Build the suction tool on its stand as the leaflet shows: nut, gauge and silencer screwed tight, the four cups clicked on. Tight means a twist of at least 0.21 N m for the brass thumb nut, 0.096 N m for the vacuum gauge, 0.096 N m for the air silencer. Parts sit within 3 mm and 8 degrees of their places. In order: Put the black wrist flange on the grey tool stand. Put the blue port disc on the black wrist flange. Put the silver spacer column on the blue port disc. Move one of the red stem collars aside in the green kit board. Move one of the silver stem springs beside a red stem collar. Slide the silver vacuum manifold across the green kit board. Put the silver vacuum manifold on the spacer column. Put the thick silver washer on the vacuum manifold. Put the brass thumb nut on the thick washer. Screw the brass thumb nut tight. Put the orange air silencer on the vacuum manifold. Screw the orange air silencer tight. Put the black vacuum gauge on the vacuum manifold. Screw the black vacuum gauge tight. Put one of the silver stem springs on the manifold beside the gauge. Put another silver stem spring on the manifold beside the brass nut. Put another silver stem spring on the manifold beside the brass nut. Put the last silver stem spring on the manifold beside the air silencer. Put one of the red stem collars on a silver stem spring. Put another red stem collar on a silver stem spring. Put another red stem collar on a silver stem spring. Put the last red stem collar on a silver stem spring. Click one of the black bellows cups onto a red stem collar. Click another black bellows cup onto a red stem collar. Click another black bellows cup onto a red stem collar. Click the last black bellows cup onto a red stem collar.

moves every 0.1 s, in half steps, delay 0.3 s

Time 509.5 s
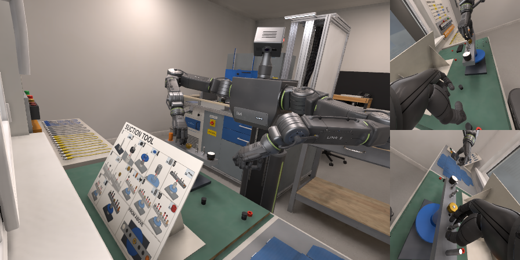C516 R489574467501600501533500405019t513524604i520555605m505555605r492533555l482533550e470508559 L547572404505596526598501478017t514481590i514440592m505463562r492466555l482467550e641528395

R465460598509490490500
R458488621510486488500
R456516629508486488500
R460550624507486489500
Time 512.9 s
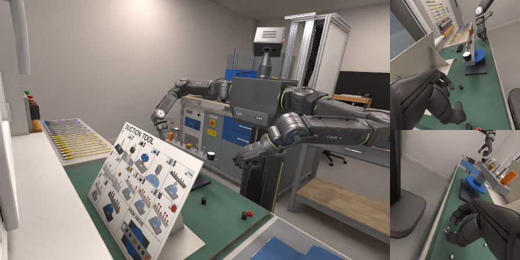C516 R472605518516598509549500413022t513522604i520556605m505557605r492533555l482533550e482523588 L547572404505596526598501478017t514481590i514440592m505463562r492466555l482467550e641528395

hold
hold
hold
hold
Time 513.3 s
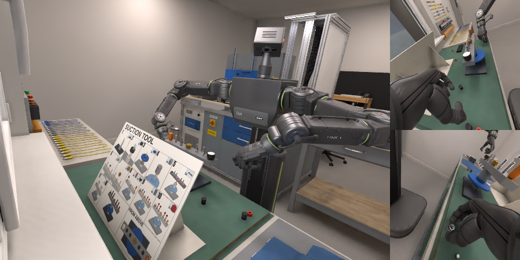C516 R473609518516598509549500413022t513522604i520556605m505557605r492533555l482533550e481524586 L547572404505596526598501478017t514481590i514440592m505463562r492466555l482467550e641528395

Rt500504500i500495500m500495500
hold
Rt500504500i500494500m500495500
Rt500503500i500494500m500495500
Rt500503500m500495500
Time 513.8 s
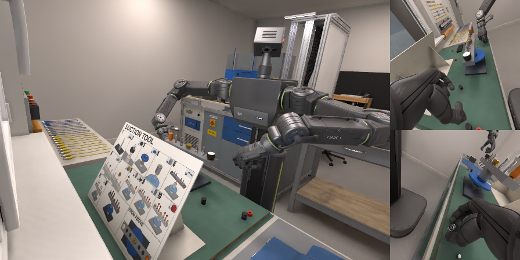C516 R473610518516598509549500413018t513524604i520554606m505555605r492533555l482533550e481524586 L547572404505596526598501478017t514481590i514440592m505463562r492466555l482467550e641528395

Rt500503501
Rt500504501
Rt500502499i499498499m500499499r500500499
Rr500501498l500500499
